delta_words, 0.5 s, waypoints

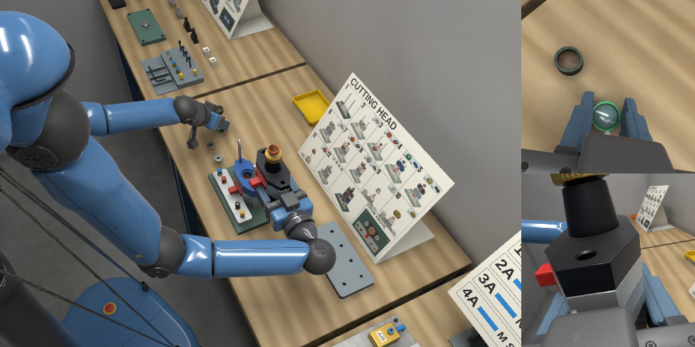R 24 877 666, -43 2 90, 90 0 43, 60. L -125 1076 1047, 37 77 53, 82 0 -57, 32. Base. Camera 1105, 0 79 62, 100 0 0

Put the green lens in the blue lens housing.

R left 1 up 3 tipaway 0 close 10 L up 60 near 30 cw 6 close 32 B500500500
